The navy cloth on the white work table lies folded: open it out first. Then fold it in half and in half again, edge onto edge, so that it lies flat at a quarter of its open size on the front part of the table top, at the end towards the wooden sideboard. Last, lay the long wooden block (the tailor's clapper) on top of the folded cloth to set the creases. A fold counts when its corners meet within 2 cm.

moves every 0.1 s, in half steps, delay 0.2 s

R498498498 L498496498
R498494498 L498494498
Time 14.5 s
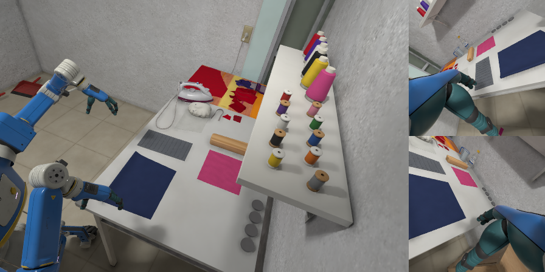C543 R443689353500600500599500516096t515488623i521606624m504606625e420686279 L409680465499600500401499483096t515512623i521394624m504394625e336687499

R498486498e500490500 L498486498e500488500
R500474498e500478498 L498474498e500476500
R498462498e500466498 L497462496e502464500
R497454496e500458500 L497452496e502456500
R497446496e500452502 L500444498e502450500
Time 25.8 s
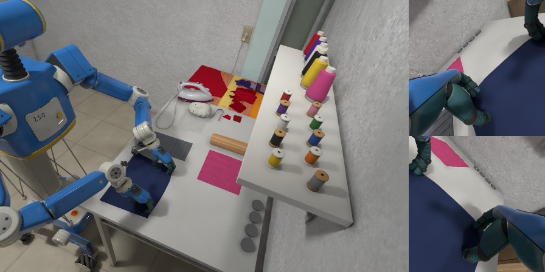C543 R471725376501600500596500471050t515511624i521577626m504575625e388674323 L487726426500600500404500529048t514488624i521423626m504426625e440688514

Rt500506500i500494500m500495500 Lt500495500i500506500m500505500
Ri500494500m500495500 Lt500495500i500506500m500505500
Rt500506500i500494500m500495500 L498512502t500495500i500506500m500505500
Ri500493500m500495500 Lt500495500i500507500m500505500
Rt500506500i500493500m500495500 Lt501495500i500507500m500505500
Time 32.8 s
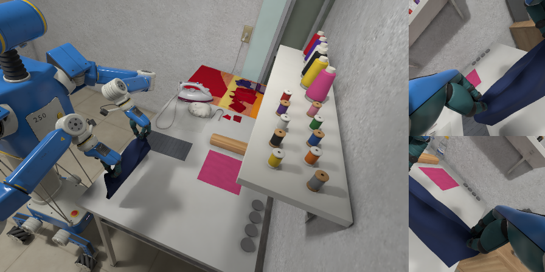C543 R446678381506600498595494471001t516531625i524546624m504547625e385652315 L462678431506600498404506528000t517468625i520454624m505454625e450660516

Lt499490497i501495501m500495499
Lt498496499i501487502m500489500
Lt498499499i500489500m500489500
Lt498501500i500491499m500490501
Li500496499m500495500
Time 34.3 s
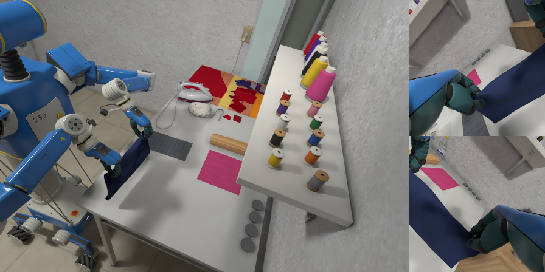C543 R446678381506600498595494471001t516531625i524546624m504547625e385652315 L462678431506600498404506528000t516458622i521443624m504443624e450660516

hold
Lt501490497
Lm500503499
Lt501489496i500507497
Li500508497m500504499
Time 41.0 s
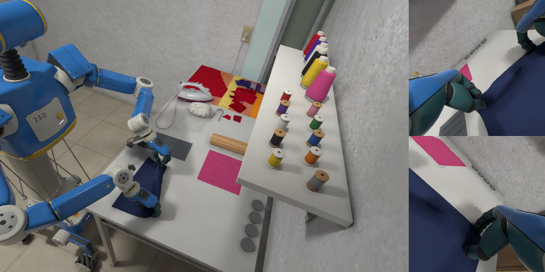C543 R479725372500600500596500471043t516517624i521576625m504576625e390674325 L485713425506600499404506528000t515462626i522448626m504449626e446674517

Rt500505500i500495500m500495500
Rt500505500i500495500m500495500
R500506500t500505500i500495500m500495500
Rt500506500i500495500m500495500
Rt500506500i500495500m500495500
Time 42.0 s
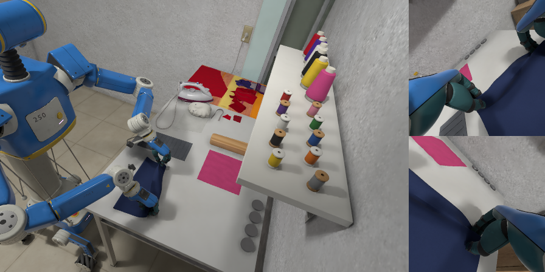C543 R478725372500600500596500471022t515525625i521562626m504561625e390674325 L485713426506600499404507528000t515462626i522448626m504449626e446674517

Rt500508499i500493500m500495500
Rt500509499i500493499m500495500
R498506498t500503499i500492498m500494500
R498504498m500494499
Rm500494499
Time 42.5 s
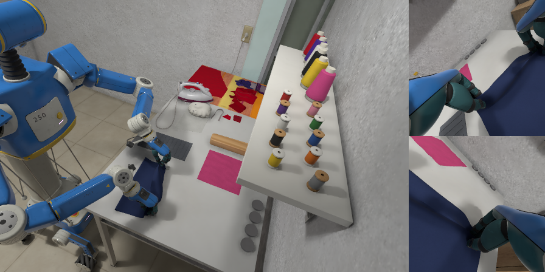C543 R479725372500600500596500471008t515532625i521554627m504555626e390674325 L485713426506600499404507528000t515462626i522448626m504449626e446674517

R498506498t501511497i499495498m500498498
Rt501517496i498492497m500498498
Rt502523493i498489495m500496497
hold
hold
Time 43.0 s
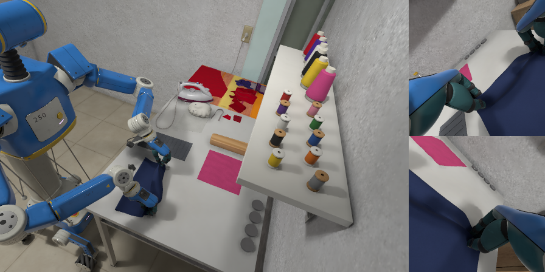C543 R479725372500600500596500471002t515533625i521551626m504551625e390674325 L485713426506600499404507528000t515462626i522448626m504449626e446674517

hold
R498506498
hold
hold
hold
hold
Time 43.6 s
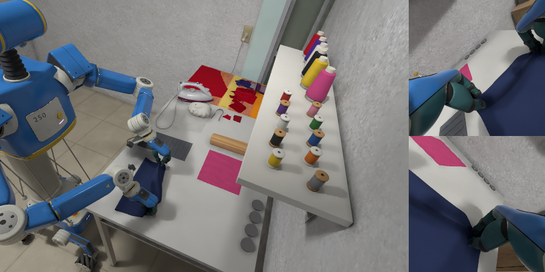C543 R479725372500600500596500471001t514535625i521551625m504551625e390674325 L485713426506600499404507528000t515462626i522448626m504449626e446674517

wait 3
R496486499495500487500 L517500493496500491500
R494464499493500475500 L536502487494500481500
R494448501492500469500 L540502484494500477500
R494450503493500471500 L536500487494500479500
R494470503494500481500 L521500494495502487500
R498488502
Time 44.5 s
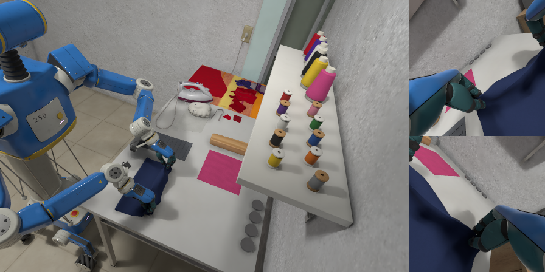C543 R479719372515599496595484471001t514535625i521551625m504552626e387675322 L492713423517598495406518528000t515462626i522448626m504449626e446676516

hold
L498498500
R498496500
hold
hold
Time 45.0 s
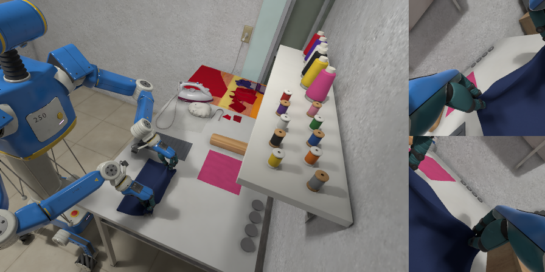C543 R479716372523597493593476472001t514535625i521551625m504552626e386675322 L495714422523597493407524528000t515462626i522448626m504449626e445677516

hold
hold
hold
hold
hold
hold
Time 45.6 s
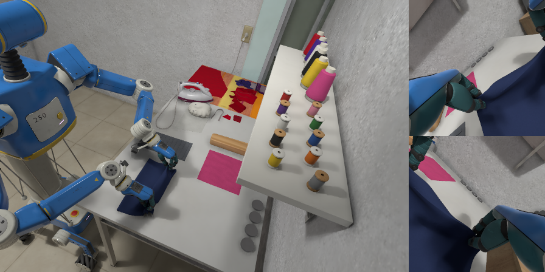C543 R479716372523597493593476472001t514535625i521551625m504552626e386675322 L495714422523597493407524528000t515462626i522448626m504449626e445677516

hold
hold
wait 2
R481470508501500504500 L480472504501498504500
R463442511501500508500e502466487 L465446507501498508500
R457428510504500509500e501458486 L459434508502500510500
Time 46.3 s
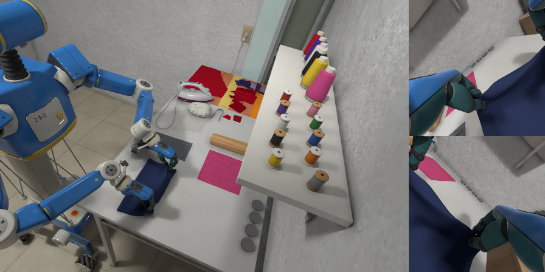C543 R479716372523597493593476472001t514535625i521550625m504552626e386675322 L495714422523597493407524528000t515462626i522448626m504449626e445677516

R459428508504500509500e502458487 L459434508504500509500
R458432506502500512500 L459436508504500509500
R459432508502500512500 L461436507504500509500
R457432508504500511500 L461438509504500511500e511464496
R459436510504500509500 L463442509504498509500
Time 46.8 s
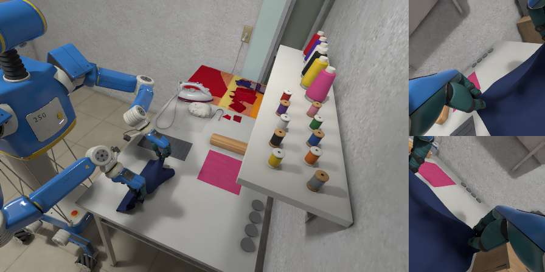C543 R468699375515599496595484472001t514535625i521550625m504552626e385665318 L485698424515599495405516528000t515462626i522448626m504449626e448669516

R472460505501500506500 L474462505501500506500
R488486502 L490486502501500504500
hold
hold
hold
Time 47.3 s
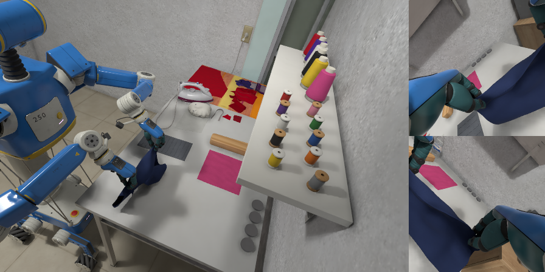C543 R460687376509600498595491471001t514535625i521550625m504552626e385658317 L477687426508600497404509528000t515462626i522448626m504449626e449663515

L496498501
hold
L496498501
hold
hold
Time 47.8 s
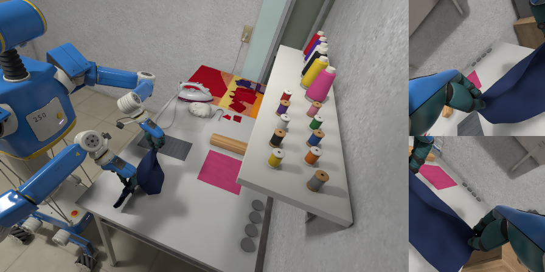C543 R460687376508600498595491471001t514535625i521550625m504552626e385658317 L477688426508600498404508528000t515462626i522448626m504449626e450663515

hold
hold
hold
hold
hold
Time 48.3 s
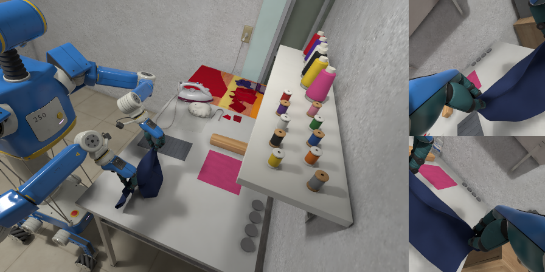C543 R460688376508600498595491471001t514535625i521550625m504551626e385658317 L477688426508600498404508528000t515462626i522448626m504449626e450663515

hold
hold
hold
hold
R500494508510500498500 L488458492509500496500
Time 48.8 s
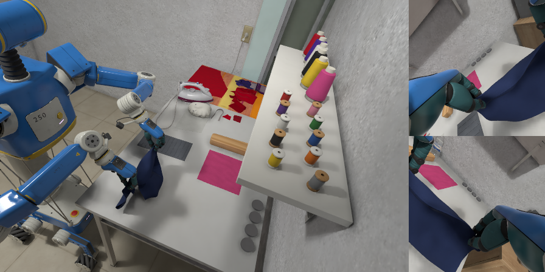C543 R460688376508600498595491471001t514535625i521550625m504551626e385658317 L477688426508600498404508528000t515462626i522448626m504449626e450663515

R499494514520498496500 L479422484519498494500e528440444
R497496515524498496500 L476410480524498496500e528406444
R496494513523498494500 L478412480526498495500
R495492515523498494500 L478412482526498495500e507366452
R495492515523498494500 L478414478526498495500e495350452
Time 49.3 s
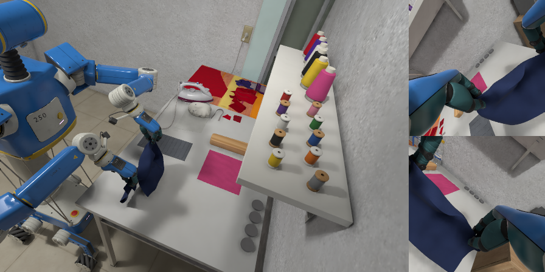C543 R461687380511599511595493471001t514535625i521550625m504551626e383661316 L474673423511599511404508528000t515462626i522448626m504449626e454652507

R495492515525498493500 L480416467525498493500e482362438
R493496516527498493500 L477424453525500493500e473378422
R495498515529498493500 L480426449527498493500e460382416
R494498513527498491500 L483434454525498491500e453400423
R496498509517500495500 L489458474515500493500e467442453
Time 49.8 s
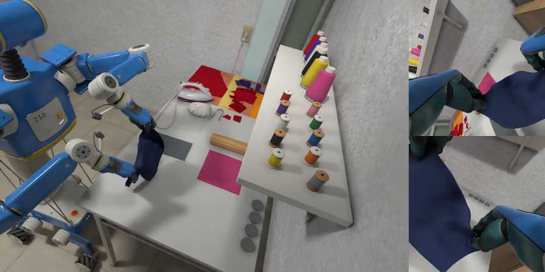C543 R460686384517593534596493471001t514535625i521550625m504551626e377666313 L468652415517592535404506529000t515462626i522448626m504449626e451617490

R497496505 L495484495506500497500
L501496506500500500500
hold
hold
L496498503
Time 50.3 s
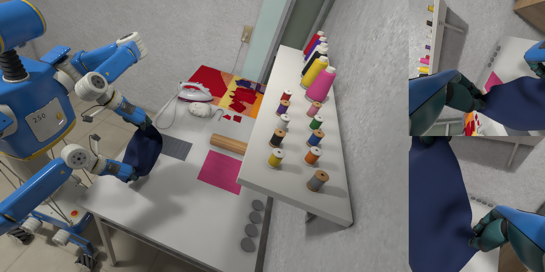C543 R460686386519588544595493471001t514535625i521550625m504551626e373669312 L467644410519588544404507528000t515462626i522448626m504449626e444603480

hold
hold
hold
hold
hold
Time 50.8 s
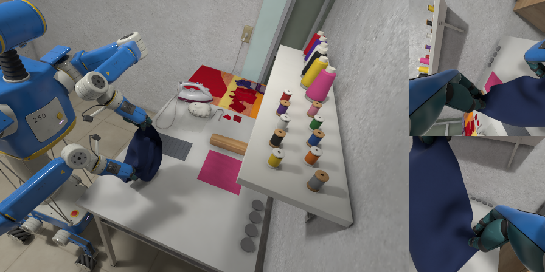C543 R459686386519588544595493471001t514535625i521550625m504551626e373669312 L467645410520588544404507528000t515462626i522448626m504449626e444603480

hold
hold
hold
hold
hold
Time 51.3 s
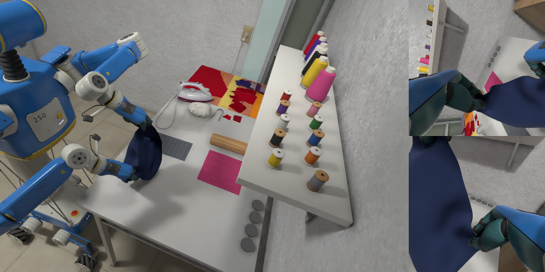C543 R460686386519588544595493471001t514535625i521550625m504551626e373669312 L467645410519588544404507528000t515462626i522448626m504449626e444603480

hold
hold
hold
hold
Rt502515495i500492497m501497498
Rt502507498i500501499m501503499
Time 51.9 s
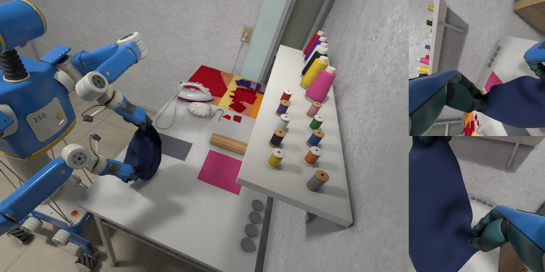C543 R460686386519588544595493471001t514535625i521550625m504551626e373669312 L467645410519588544404507528000t515462626i522448626m504449626e444603480

Rt501500500i500508500m500508500
Rt501498500i500510500m500508500
Ri500509500m500507500
Ri500505500m500503500
Ri500501500
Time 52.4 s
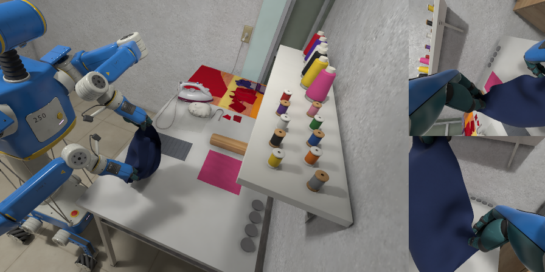C543 R460686386519588544595493471009t515535625i521558625m504559625e373669312 L467645410519588544404507528000t515462626i522448626m504449626e444603480

Ri500499500m500499500
hold
hold
hold
hold
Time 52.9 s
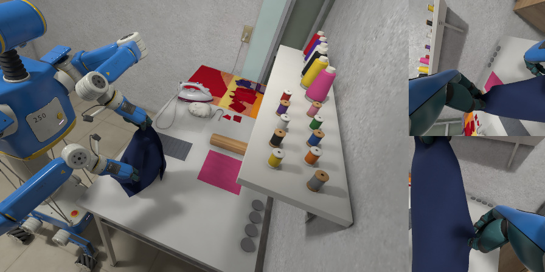C543 R460686386519588544595493471012t515533625i521561625m504561625e373669312 L467645410519588544404507528000t515462626i522448626m504449626e444603480

R499498504
hold
hold
hold
hold
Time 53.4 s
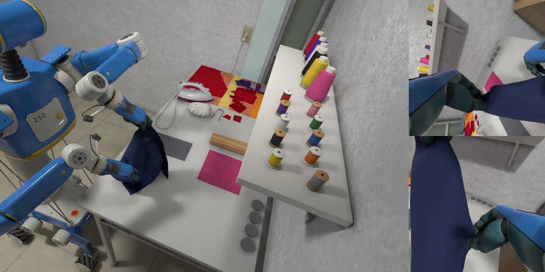C543 R460686386519588544595493471012t515533625i521560625m504560625e373670313 L467645410519588544404507528000t515462626i522448626m504449626e444603480

hold
hold
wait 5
R502506510
R503514518
R503510514
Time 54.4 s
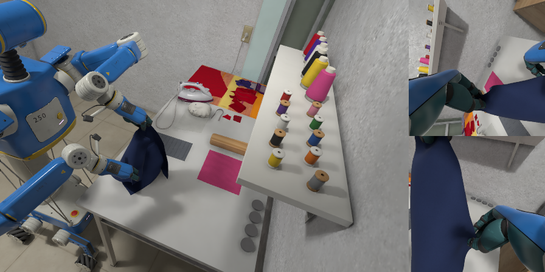C543 R460686386519588544595493471012t515533625i521560625m504560625e373670313 L467645410519588544404507528000t515462626i522448626m504449626e444603480

R501502508
hold
hold
hold
hold
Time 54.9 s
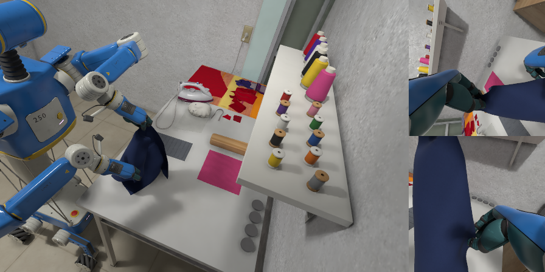C543 R461688388519588544595493471012t515533625i521560625m504560625e374672314 L467645410519588544404507528000t515462626i522448626m504449626e444603480

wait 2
Rt500502500i500499500m500499500
Rt500506500i500495500m500495500
hold
Rt500506500i500495500m500495500
Rt500506500i500495500m500495500
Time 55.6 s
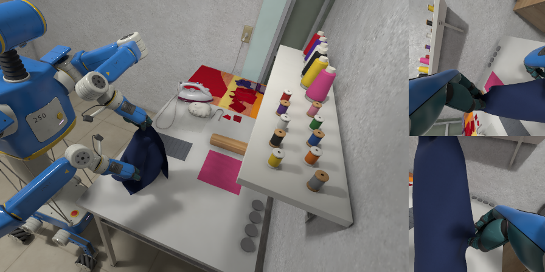C543 R460688388519588544595493471007t515536625i521558626m504558625e374671314 L467645410519588544404507528000t515462626i522448626m504449626e444603480

Rt500506500i500495500m500495500
Rt500506500i500494500m500495500
Ri500493498m500493499
Rt500505498i499495499m500497499
Rt500513496i499491497m500495498
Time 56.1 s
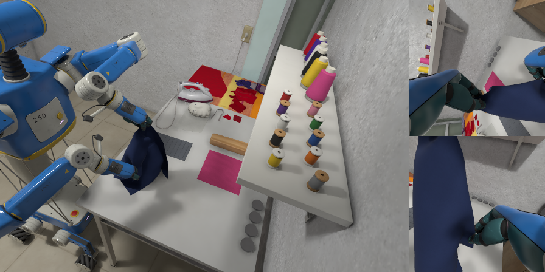C543 R460688388519588544595493471000t516540626i522554627m504553627e374671314 L467645410519588544404507528000t515462626i522448626m504449626e444603480

Rt501519494i498487496m500495498
Rt502523492i498484494m501494497
hold
Ri498484494m501495498
R492486500496500501500 L495494507498500500500
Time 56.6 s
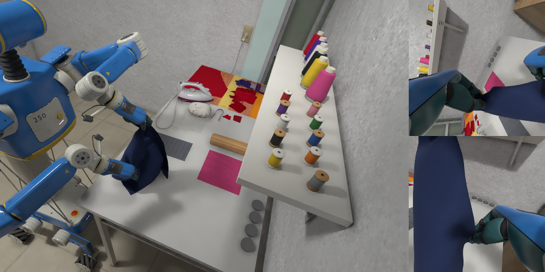C543 R460688388519588544595493471000t514541626i522553626m504547625e374671314 L467645410519588544404507528000t515462626i522448626m504449626e444603480

R474454491488500502500 L484482521488500502500e492480532
R458422483482500503500 L472472536480502504500e484466558
R450408481478502504500t503523492 L465468543478502504500e478464569
R450408483476502504500 L463472543479502506500e478474567
R453410486476500504500 L465472541479500506500e482486566
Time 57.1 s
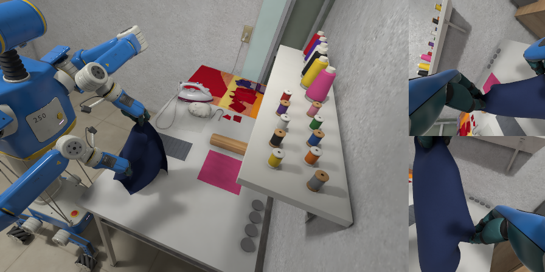C543 R455677385518592535595492471000t514541626i521553626m505545624e374664312 L463641414518592535404508529000t515462626i522448626m504449626e443599487

R451410491479500506500 L466470537479500506500e486494564
R449412497481502506500 L464470535481502506500
R446414506482502503500 L458470536485502505500
R446416514484502503500e517424513 L454470537484502503500
R446416518485502505500e503398516 L454468537484502503500
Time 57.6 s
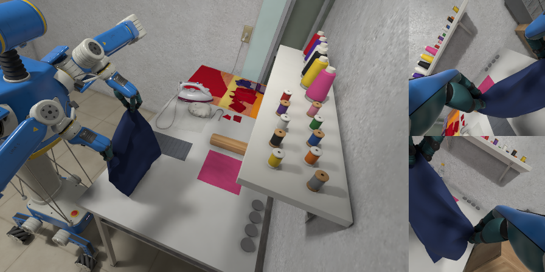C543 R441654382515597517595490472000t514542626i521554627m505545625e377645311 L454634424514598517405509528000t515462626i522448626m504449626e438595504

R447416520483500505500e487382519 L454470535485500505500
R446416518483500505500e473384521 L454470535485500505500
R444416517485502505500e466392525 L452470536484502503500
R450426514488502502500e466412525 L455474533486502503500
R471456507492500501500e478452514 L473484519
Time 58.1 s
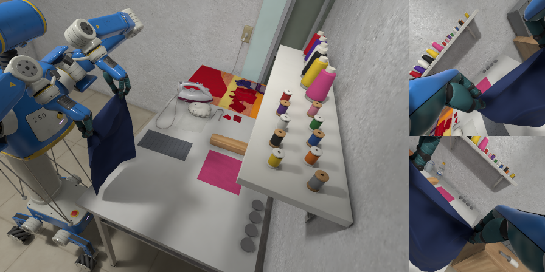C543 R428635385512599503595489472000t514542626i521554627m505545625e376618315 L443628432511599503404510528000t515462626i522448626m504449626e432594518

hold
R502500498
hold
hold
L494496503
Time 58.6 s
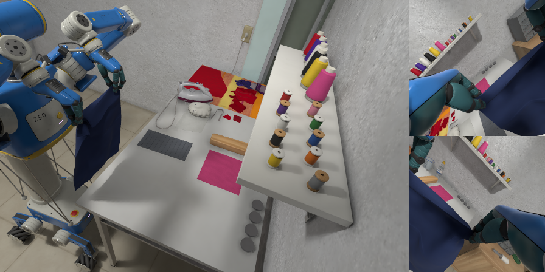C543 R422625387510599497595489472000t514542626i521554627m505545625e371606319 L437625436510599497405510528000t515462626i522448626m504449626e429595524

R494494503 L495494505
R496496501
hold
R498498500
hold
